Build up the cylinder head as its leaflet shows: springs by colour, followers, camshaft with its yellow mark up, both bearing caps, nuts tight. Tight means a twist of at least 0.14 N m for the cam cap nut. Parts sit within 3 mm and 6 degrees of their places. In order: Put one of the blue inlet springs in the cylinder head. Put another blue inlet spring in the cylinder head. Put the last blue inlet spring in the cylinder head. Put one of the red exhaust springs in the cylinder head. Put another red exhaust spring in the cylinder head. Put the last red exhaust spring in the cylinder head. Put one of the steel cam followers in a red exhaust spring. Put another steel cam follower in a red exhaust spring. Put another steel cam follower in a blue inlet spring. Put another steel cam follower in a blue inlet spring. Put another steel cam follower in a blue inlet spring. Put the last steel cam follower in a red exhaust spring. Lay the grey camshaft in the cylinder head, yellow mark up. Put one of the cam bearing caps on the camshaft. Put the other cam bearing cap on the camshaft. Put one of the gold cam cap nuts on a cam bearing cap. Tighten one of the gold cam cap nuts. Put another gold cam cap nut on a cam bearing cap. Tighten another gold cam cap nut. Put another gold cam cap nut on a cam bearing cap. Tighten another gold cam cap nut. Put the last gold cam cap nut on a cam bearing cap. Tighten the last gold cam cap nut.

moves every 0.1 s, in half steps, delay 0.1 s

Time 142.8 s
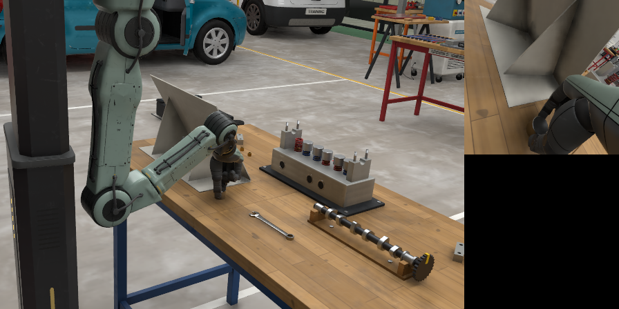C521 R504667619499600500526500597016t520531649i520581650m508552589r487548580e435647546

Rt500506499i501494499m500500499r500500499
Rt501514496i502488496m500500496r500500496
R500498500t502521494i502483494
R503486499t502519495m500500496r500500496
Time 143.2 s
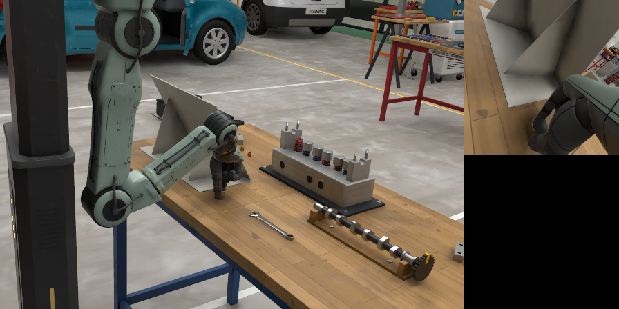C521 R504667619499600500526500597014t520533648i521579650m508552587r487548577e435647546

R505470498t502519495i503482495m500500496r500500497
R509450499m500500496r500500497
R520436503m500500496r500500497
R548438509m500500496r500501497
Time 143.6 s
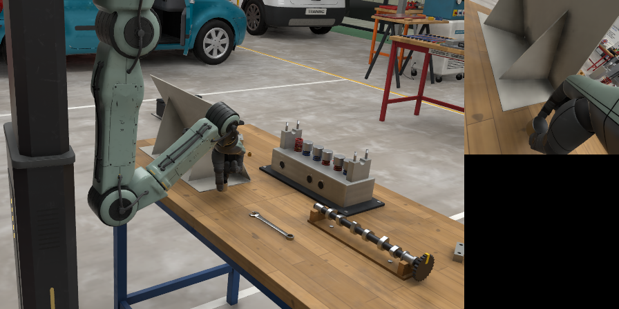C521 R505659619500600500526500597013t520533648i521579650m508553582r487548573e439647549

R575450516
R588456527t502518495m500501497r500501497
R588458533500504500500
R581458540500512500500
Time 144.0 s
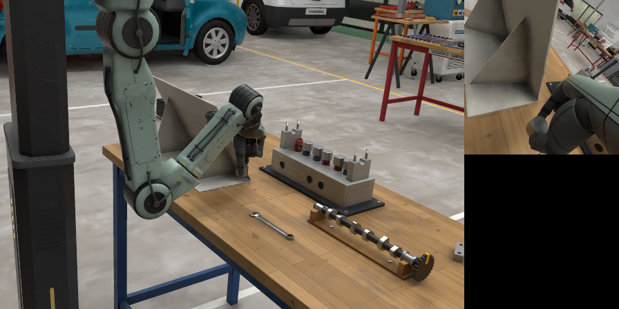C521 R521648624499600500526500596013t520533648i521579650m508553577r487550569e458647560

R574458543500516500500m500501499r500502499
R571456546501518498500
R570456548501518498500
R570456553501518498500
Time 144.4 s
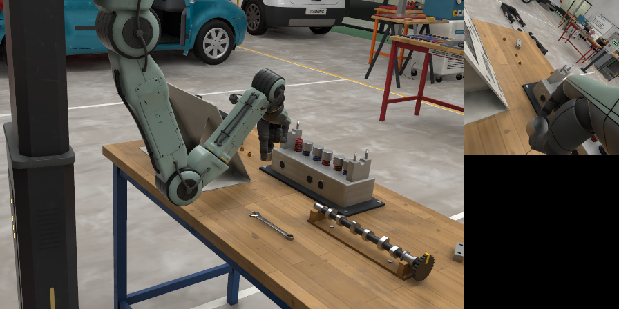C521 R538638633499600500538500593014t520533648i521579650m508554576r487551568e476642571

R567456556501518498500
R562462564501520498500
R557468571501522498500
R553476578501524498500
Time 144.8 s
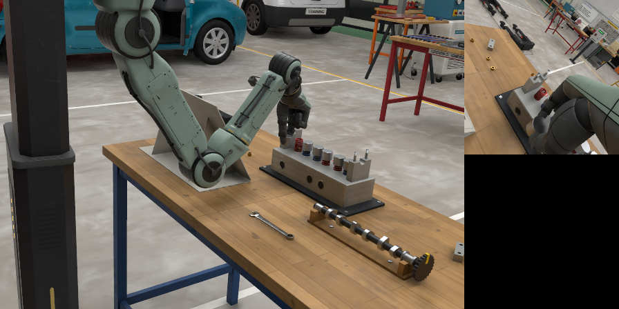C521 R553630646498600500551501586014t520533648i521579650m508554576r487552568e490634582

R547482583501524496500
R541490580501522496500
R537494575501520496500
R527504561501518496500
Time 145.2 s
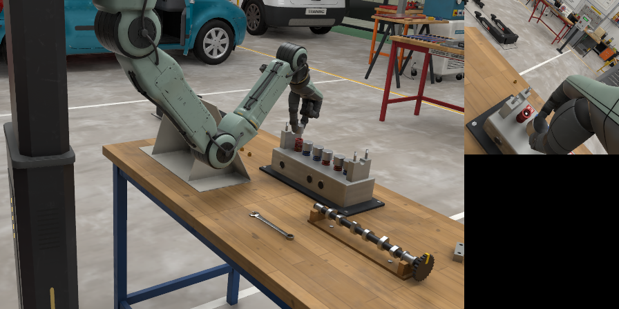C521 R563626663498600500565501576014t520533648i521579650m508554576r487552568e496625594

R516512544501514498500
R506522525
R502528513
R498530506
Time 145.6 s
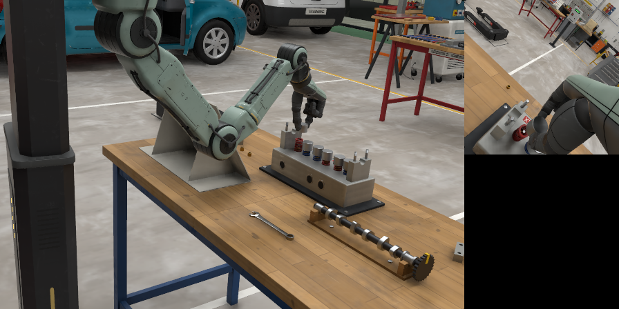C521 R566630672499600500570501571014t520533648i521579650m508554576r487552568e497621600

R497524503
R497516501t503518495r500500499
hold
R500500500
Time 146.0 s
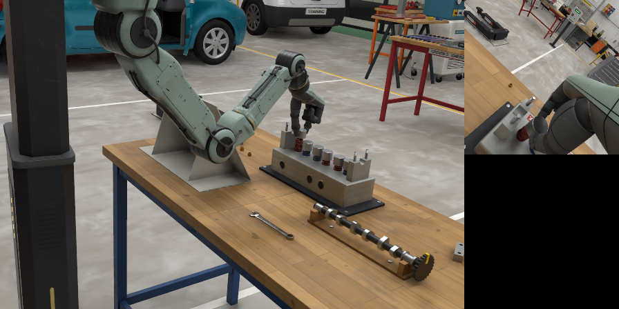C521 R566634673499600500570500571014t520533648i521579650m508554576r487552567e495623599

hold
hold
R497502501
R495504502
R496506501
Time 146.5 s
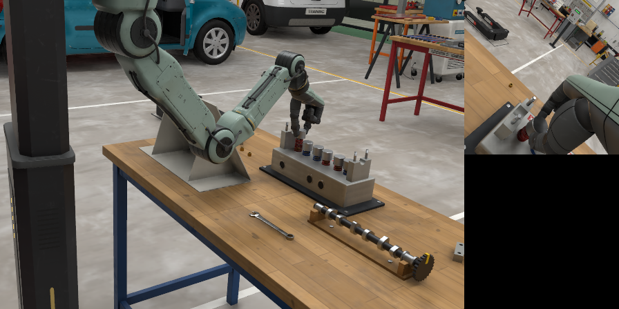C521 R566634673499600500570500571014t521533648i521579650m508554576r487551567e495623599

R498506499
R500510500
R500512500
R498514499
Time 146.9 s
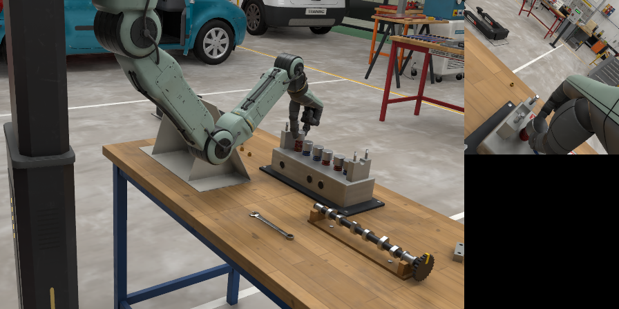C521 R565636673499600500570500571014t521533648i521579650m508554576r487551567e494624598

R498514499
R501516498
R501514498
R500512500
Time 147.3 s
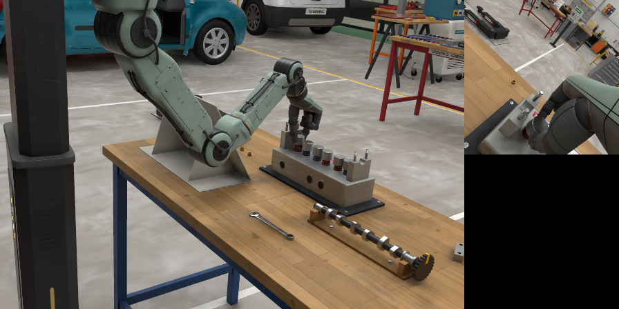C521 R565640673499600500570500571014t521533648i521579650m508554576r487551567e493625597

R500508500
R500504500
hold
hold
Rt501509498i501491498
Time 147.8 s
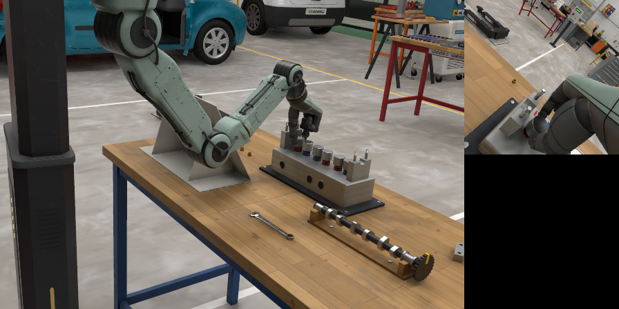C521 R565641673500600500570500571014t521533648i521579650m508554576r487551567e493626597

Rt500499500i500499500
Ri500501500
hold
Rt500500499i500501500
Rt500499500i500501500
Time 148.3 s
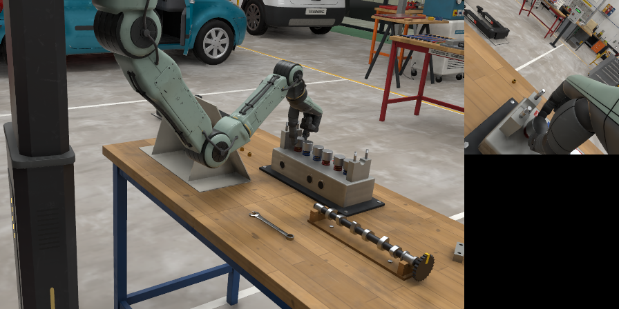C521 R565641673500600500570500571018t520531648i521581650m508554576r487551567e493626597

Rt500495500i499505500m500500501r500500501
Rt500490501i499509500m500499506r500498506
Rm500500507r500497508
Rt499495500m500500507r500497508
Rm500499506r500499506
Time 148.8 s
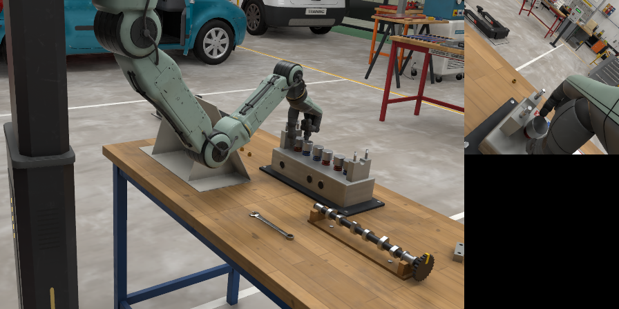C521 R565641673499600500570500571031t520522649i520590650m508554582r487549574e493626597

Rm500499505r500500504
Rm500499504
Rr500500501
Rr500500501
hold
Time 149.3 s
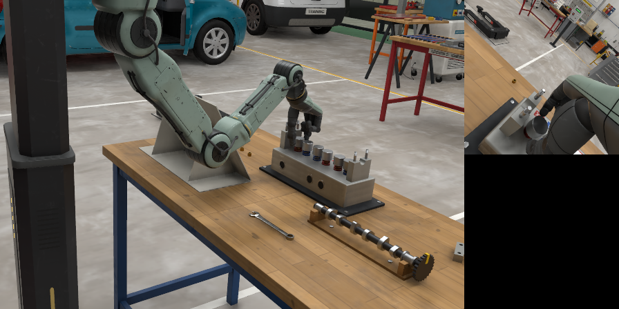C521 R565641673499600500570500571031t519522649i520591650m508552589r487548579e493626597

hold
R501488498
R501472496
R501452490501500498500
R503440480501502498500
